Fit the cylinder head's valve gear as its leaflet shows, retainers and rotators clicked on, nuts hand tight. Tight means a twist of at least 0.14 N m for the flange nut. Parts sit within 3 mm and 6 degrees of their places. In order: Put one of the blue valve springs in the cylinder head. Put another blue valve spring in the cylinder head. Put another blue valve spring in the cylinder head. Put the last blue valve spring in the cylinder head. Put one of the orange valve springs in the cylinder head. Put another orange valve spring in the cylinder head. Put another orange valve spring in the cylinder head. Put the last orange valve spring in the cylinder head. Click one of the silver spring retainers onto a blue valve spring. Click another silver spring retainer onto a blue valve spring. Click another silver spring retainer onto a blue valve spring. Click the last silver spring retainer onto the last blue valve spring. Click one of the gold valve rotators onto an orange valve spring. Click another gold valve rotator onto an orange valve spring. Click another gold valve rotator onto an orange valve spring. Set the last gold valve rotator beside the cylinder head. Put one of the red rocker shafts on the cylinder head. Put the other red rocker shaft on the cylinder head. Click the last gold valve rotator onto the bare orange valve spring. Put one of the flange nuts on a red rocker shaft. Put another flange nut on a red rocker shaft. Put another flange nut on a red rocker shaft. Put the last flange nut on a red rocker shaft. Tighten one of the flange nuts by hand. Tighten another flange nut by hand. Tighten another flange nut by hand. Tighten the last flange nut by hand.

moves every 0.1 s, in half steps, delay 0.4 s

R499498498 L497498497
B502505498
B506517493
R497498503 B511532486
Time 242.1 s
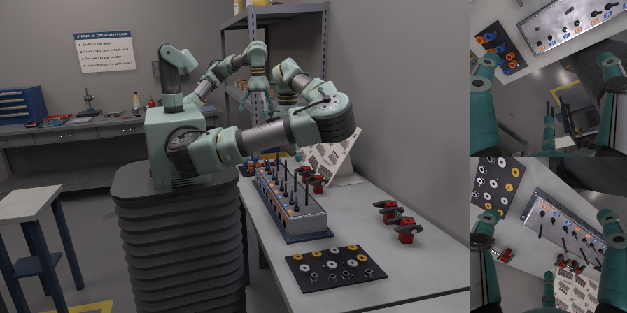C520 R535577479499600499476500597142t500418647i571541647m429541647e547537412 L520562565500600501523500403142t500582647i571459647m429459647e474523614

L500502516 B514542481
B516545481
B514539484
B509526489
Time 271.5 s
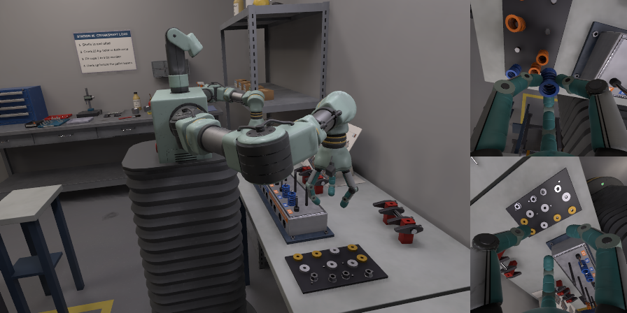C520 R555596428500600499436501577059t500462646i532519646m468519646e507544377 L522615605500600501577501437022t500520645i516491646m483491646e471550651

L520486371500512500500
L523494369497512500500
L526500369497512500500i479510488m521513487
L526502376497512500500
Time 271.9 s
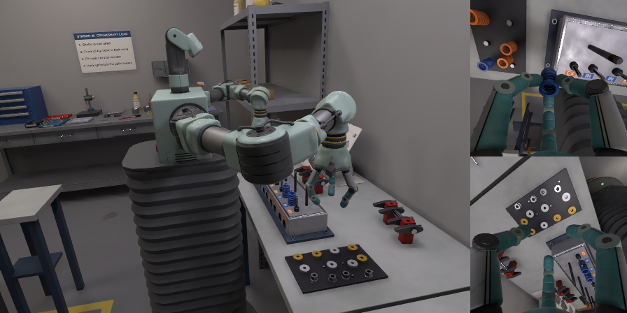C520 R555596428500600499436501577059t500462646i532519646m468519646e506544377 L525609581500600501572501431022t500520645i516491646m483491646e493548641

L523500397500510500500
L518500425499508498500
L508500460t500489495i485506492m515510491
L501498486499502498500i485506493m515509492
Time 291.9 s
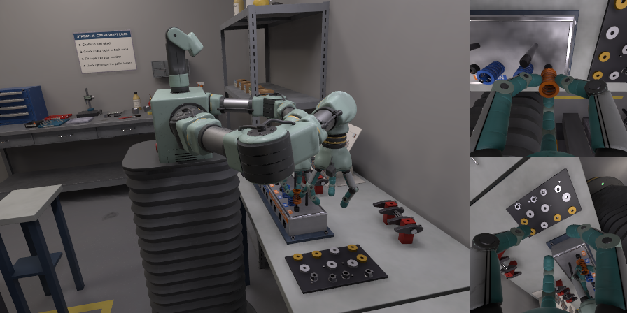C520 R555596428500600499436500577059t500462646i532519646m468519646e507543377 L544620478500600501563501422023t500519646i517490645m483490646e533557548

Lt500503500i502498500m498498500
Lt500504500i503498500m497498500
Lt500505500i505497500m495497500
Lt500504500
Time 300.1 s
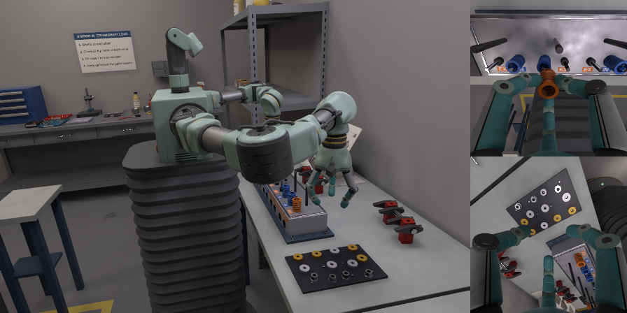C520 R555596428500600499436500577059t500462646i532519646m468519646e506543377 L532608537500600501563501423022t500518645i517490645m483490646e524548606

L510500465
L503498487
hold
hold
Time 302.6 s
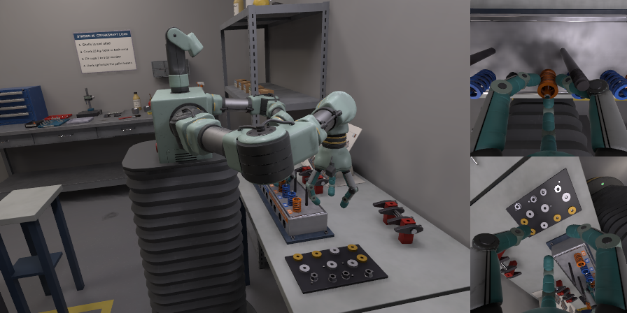C520 R555596428500600499436500577059t500462646i532519646m468519646e506543377 L537625517500600501563501423029t500521646i519488646m480488646e531560587

L496460501
L492432512i501500500
L486414530
L476426567e482458565
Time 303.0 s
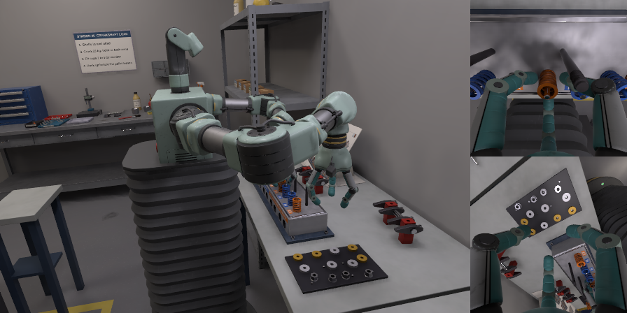C520 R555596428500600499436500577059t500462646i532519646m468519646e506543377 L537625517500600501563501423039t500528646i524486646m476486646e531559587

L467456598
L464486622
L471494627
L475498626
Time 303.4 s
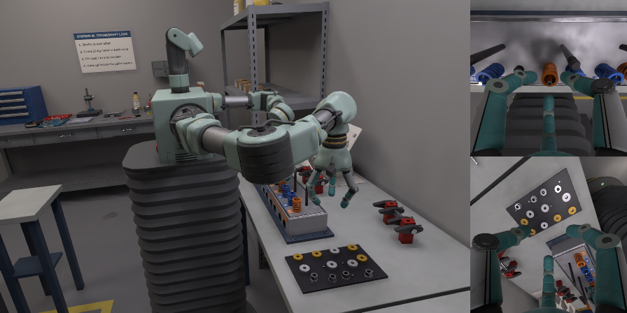C520 R555596427500600499436500577059t500462646i532519646m468519646e506543377 L536613520500600501563500423040t500528647i525486647m476486646e530550592

L476500624
L476502624
L478502626
L480502629
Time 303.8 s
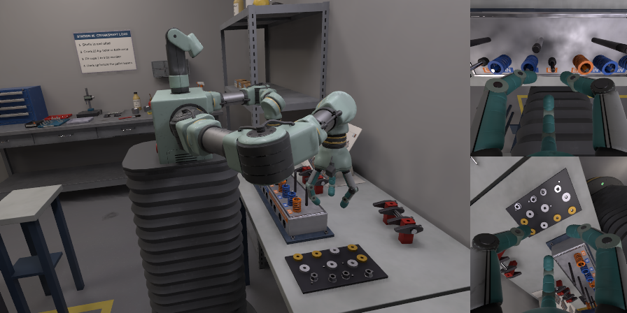C520 R555596428500600499436501577059t500462646i532519646m468519646e506544377 L531610541501600500563500423040t500528647i525486647m476486646e520549613

L484504631
L492510630
L497516628
L506524625
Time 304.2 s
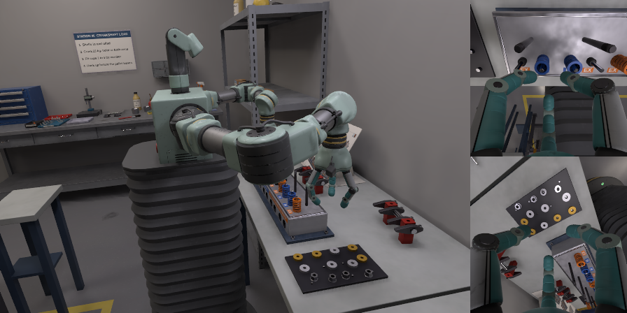C520 R555596428500600499436500577059t500462646i532519646m468519646e506544377 L527611563500600500563500423040t500528647i525486647m476486646e503548633

L510528624
L514532622
L515532621
L515536618
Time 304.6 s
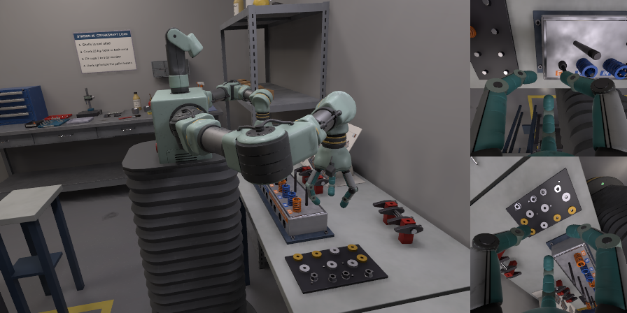C520 R555596428500600499436500577059t500462646i532519646m468519646e506544377 L526613586500600500563500423040t500528647i525486647m476486646e484548646

L516540615
L516548612
L516552606
L515548589
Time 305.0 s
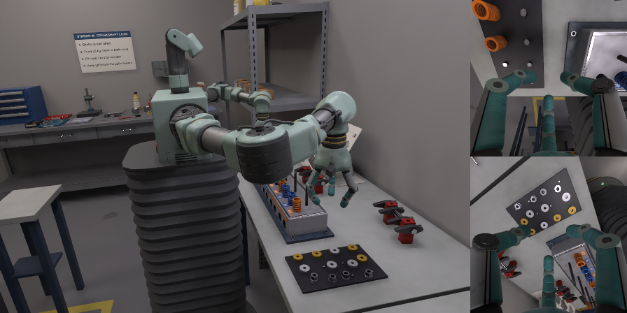C520 R555596428500600499436501577059t500462646i532519646m468519646e506544377 L529619608500600500563500423040t500528647i525486647m476486646e471550651

L510538568
L505520540
L500508518
hold
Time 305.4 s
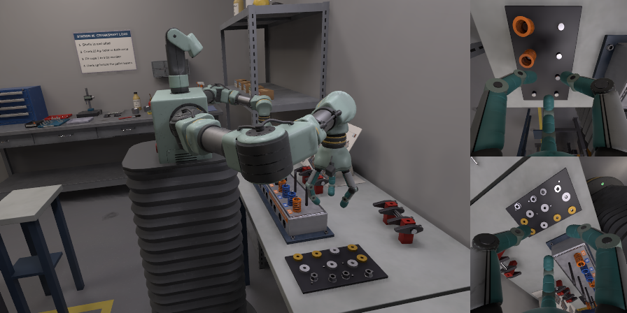C520 R555596428500600499436501577059t500462646i532519646m468519646e506544377 L532628628500600500563500423040t500528647i525486647m476486646e467553652

hold
hold
hold
hold
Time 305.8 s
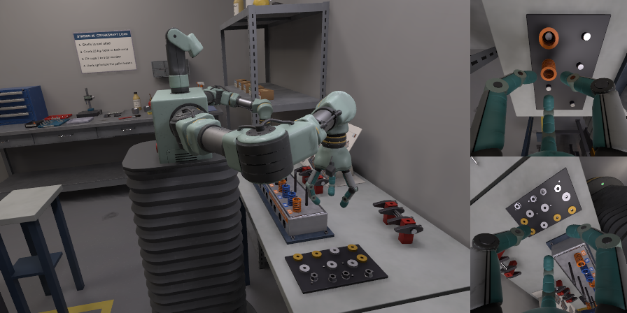C520 R555596428500600499436501577059t500462646i532519646m468519646e506544377 L533632636500600501563500422040t500528647i525486647m476486646e466554652

L500496497
hold
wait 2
L499516498i499500500
L500536500
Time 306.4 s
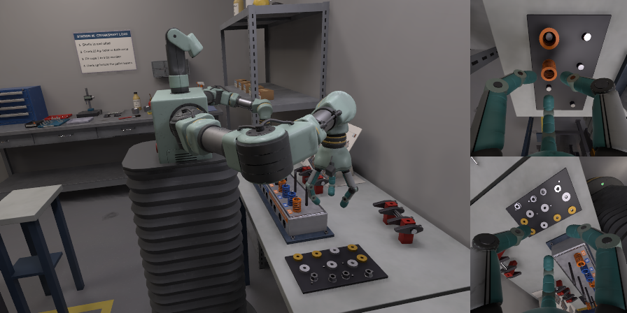C520 R555596428500600499436501577059t500462646i532519646m468519646e506544377 L533632635500600501563500423040t500528647i525486647m476486646e466554652

L500556500
L500556500t500496500i496502500m503502500
L499540498t500495500m508505500
L499520498t500495500i496503500m504502500
Lt500495500i496503500m504502500
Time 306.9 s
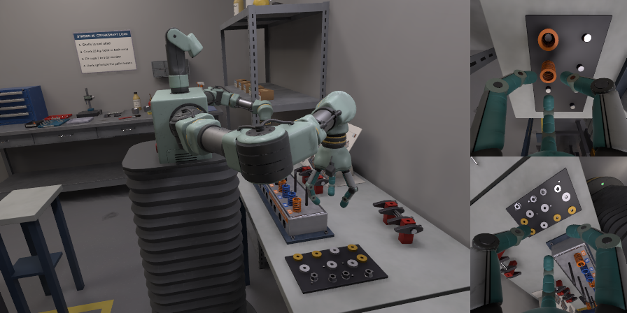C520 R555596428500600499436501577059t500462646i532519646m468519646e506544377 L533636635500600501563501423040t500528647i524486647m476486646e468556652

L497498500t500495500i496503500m503502500
Lt500497499i496502499m504502499
Lt500493496i489506494m511506494
Lt500487494i482510490m518510490
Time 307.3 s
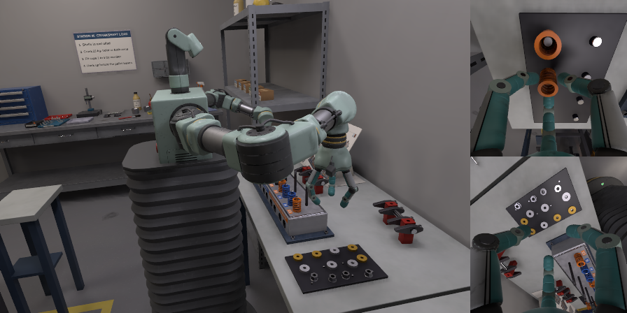C520 R555596428500600499436501577059t500462646i532519646m468519646e506544377 L534643635500600501563500423030t500523647i520488647m481489646e469559651

L497494500t500488494i483509491m516509491
L496476498t500486493i480510488m519510489
L497452497t500486493i480511488m519510489
L498418494t500486493i479511488m520511489
